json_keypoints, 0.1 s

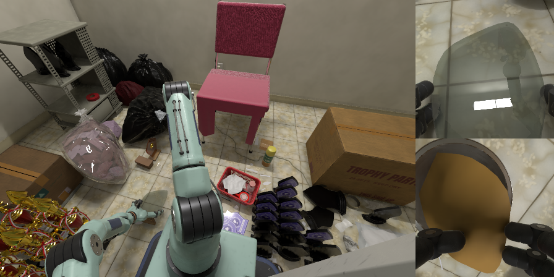R 299 -712 138, -2 -3 -100, 49 -87 1, 42, tips 0 -33 159, 15 31 160, -15 31 160. L 443 -367 28, -1 -59 -81, -100 4 -2, 133, tips 0 83 176, 15 -75 179, -15 -71 178. Camera -10 -76 1095, 17 -65 -74, -97 -26 0
{"right": {"points": [300.6, -708.7, 258.0, 283.2, -684.8, 137.6, 313.9, -738.9, 138.5], "thumb": [0.0, -33.5, 158.5], "index": [15.2, 31.2, 159.8], "middle": [-15.2, 31.4, 159.9]}, "left": {"points": [443.8, -296.3, 124.7, 366.6, -364.3, 26.3, 519.6, -370.3, 29.6], "thumb": [0.0, 82.9, 176.3], "index": [15.2, -75.0, 178.6], "middle": [-15.2, -70.6, 177.9]}}

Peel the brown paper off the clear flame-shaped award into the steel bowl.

{"right": {"points": [299.9, -704.6, 235.8, 282.3, -681.7, 115.2, 313.3, -736.2, 116.6], "index": [15.2, 31.3, 160.8], "middle": [-15.2, 31.2, 159.9]}, "left": {"points": [444.1, -295.6, 119.9, 372.2, -363.5, 22.9, 510.7, -368.5, 22.8], "thumb": [0.0, 47.3, 180.2], "index": [15.2, -51.4, 181.5], "middle": [-15.2, -46.0, 179.3]}}
